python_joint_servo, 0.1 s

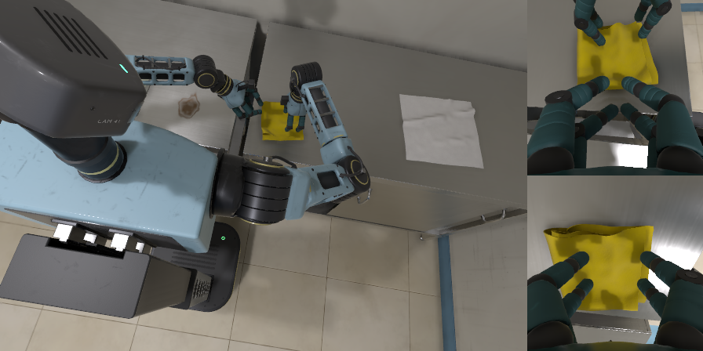R joints 30 49 -38 95 -125 93 17, 468 -313 951, -1 -1 -100, -98 -19 1, 56, tips 19 -36 131, 19 36 131, -19 36 131, -19 -36 131. L joints 63 6 -90 73 77 -39 65, 466 -184 978, 10 -66 -74, -99 -6 -9, 12, tips 18 15 131, 19 -14 131, -19 -3 128, -19 15 131. Torso joints 847. Camera -83 -220 1822, 36 -3 -93, 16 -98 9
right.servo_j([0.519, 0.847, -0.659, 1.649, -2.189, 1.616, 0.290])
right.gripper.move(0.056)
right.move_thumb(0.019, -0.036, 0.131)
right.move_index(0.019, 0.036, 0.131)
right.move_middle(-0.019, 0.036, 0.131)
right.move_ring(-0.019, -0.036, 0.131)
left.servo_j([1.093, 0.097, -1.572, 1.276, 1.337, -0.675, 1.126])
left.gripper.move(0.012)
left.move_thumb(0.018, 0.015, 0.131)
left.move_index(0.019, -0.014, 0.131)
left.move_middle(-0.019, -0.003, 0.128)
left.move_ring(-0.019, 0.015, 0.131)
torso.move(0.847)

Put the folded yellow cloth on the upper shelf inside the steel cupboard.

right.servo_j([0.520, 0.832, -0.668, 1.633, -2.201, 1.605, 0.290])
right.move_thumb(0.019, -0.037, 0.131)
left.gripper.move(0.013)
left.move_middle(-0.019, -0.004, 0.128)
